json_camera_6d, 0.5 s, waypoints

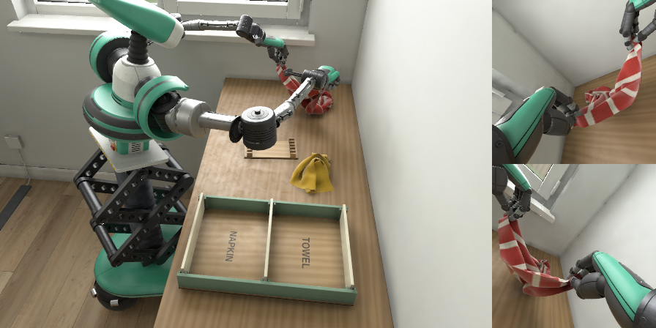R 289 -286 1516, 21 41 89, 42 -85 30, 0, tips 16 53 119, 24 58 126, 3 53 124, -12 51 122, -27 53 110. L 136 -409 1655, 20 69 69, -93 35 -8, 0, tips 12 -53 119, 24 -54 125, 3 -60 126, -13 -52 122, -28 -53 109. Base. Camera 975, 0 -75 -66
{"right": {"position": [0.289, -0.286, 1.516], "rotation": [-0.881, -0.315, 0.354, 0.425, -0.855, 0.297], "gripper": 0.000, "thumb": [0.016, 0.053, 0.119], "index": [0.024, 0.058, 0.126], "middle": [0.003, 0.053, 0.124], "ring": [-0.012, 0.051, 0.122], "little": [-0.027, 0.053, 0.110]}, "left": {"position": [0.136, -0.409, 1.655], "rotation": [0.297, 0.631, -0.717, -0.933, 0.350, -0.078], "gripper": 0.000, "thumb": [0.012, -0.053, 0.119], "index": [0.024, -0.054, 0.125], "middle": [0.003, -0.060, 0.126], "ring": [-0.013, -0.052, 0.122], "little": [-0.028, -0.053, 0.109]}, "base": [0.000, 0.000, 0.000]}

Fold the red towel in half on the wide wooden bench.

{"right": {"position": [0.265, -0.324, 1.461], "rotation": [-0.824, -0.380, 0.421, 0.518, -0.807, 0.285], "gripper": 0.000, "thumb": [0.020, 0.078, 0.103], "index": [0.019, 0.035, 0.115], "middle": [0.004, 0.045, 0.120], "ring": [-0.012, 0.052, 0.122], "little": [-0.028, 0.054, 0.109]}, "left": {"position": [0.104, -0.456, 1.611], "rotation": [0.386, 0.612, -0.690, -0.885, 0.456, -0.091], "gripper": 0.000, "thumb": [0.020, -0.077, 0.103], "index": [0.020, -0.036, 0.115], "middle": [0.005, -0.047, 0.120], "ring": [-0.013, -0.052, 0.122], "little": [-0.028, -0.053, 0.109]}, "base": [0.000, 0.000, 0.000]}
